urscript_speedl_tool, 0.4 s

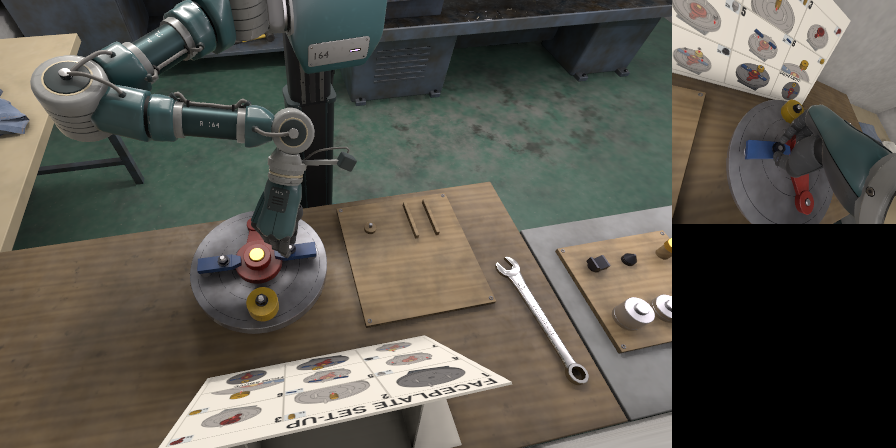R -75 624 390, 1 100 0, -28 0 -96, 5, tips 14 32 124, 16 60 125, 7 45 62, -10 43 56, -22 42 51. Base. Camera 734, 2 82 58, 100 -2 0

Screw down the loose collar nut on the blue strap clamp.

speedl(in_tool([0.001, 0.001, -0.002, 0.01, 0.00, -0.14]), a=5)
rq_move(243)
set_thumb([-0.004, -0.024, 0.005])
set_index([-0.004, 0.026, 0.008])
set_middle([0.000, 0.000, 0.000])
set_ring([0.000, 0.000, 0.000])
set_little([0.000, 0.000, 0.000])
set_base([0.000, 0.000, 0.000])
